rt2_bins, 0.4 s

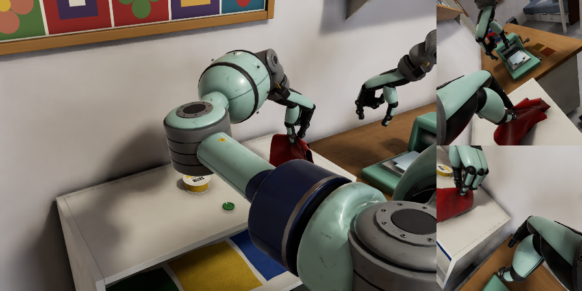R 529 -333 129, -1 0 -100, 96 29 -1, 28, tips 15 17 124, 15 76 126, 6 44 74, -10 41 66. L 575 -127 107, -1 -2 -100, 2 100 -2, 0, tips 15 -38 125, 16 -52 126, 6 -45 63, -10 -43 55. Camera -82 498 566, 75 -46 -48, -52 -85 0

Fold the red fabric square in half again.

0 128 128 128 128 128 128 180 128 128 128 128 128 128 128 128 128 128 128 128 128 153 127 119 129 128 255 128 128 128 128 128 128 128 128 128 128 128 128
